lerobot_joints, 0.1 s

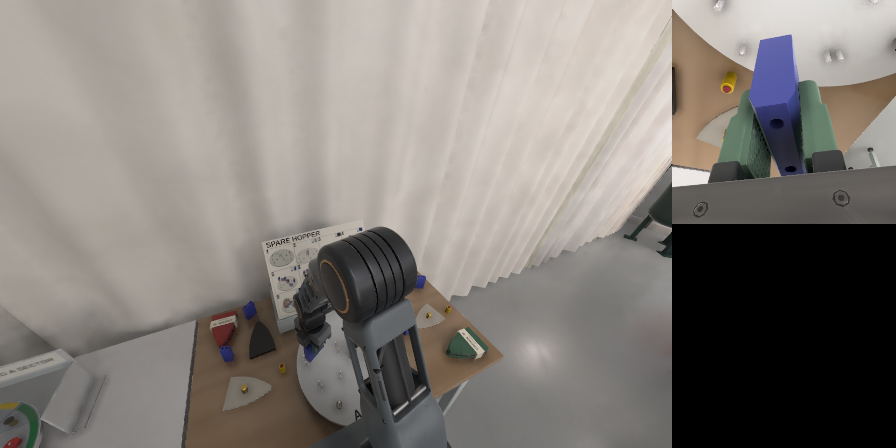R joints -8 20 131 0 30 69, 394 47 979, 0 0 -100, -88 -48 0, 22. Torso joints 594. Base. Camera 22 132 1643, 78 -33 -54, -39 -92 0
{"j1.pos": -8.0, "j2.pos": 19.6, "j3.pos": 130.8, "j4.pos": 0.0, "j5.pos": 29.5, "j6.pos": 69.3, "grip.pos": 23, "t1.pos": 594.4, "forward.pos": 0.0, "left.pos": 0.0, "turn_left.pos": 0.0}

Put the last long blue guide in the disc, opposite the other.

{"j1.pos": -8.0, "j2.pos": 19.1, "j3.pos": 131.3, "j4.pos": 0.0, "j5.pos": 29.4, "j6.pos": 69.4, "grip.pos": 13, "t1.pos": 594.5, "forward.pos": 44.7, "left.pos": 0.0, "turn_left.pos": 0.0}
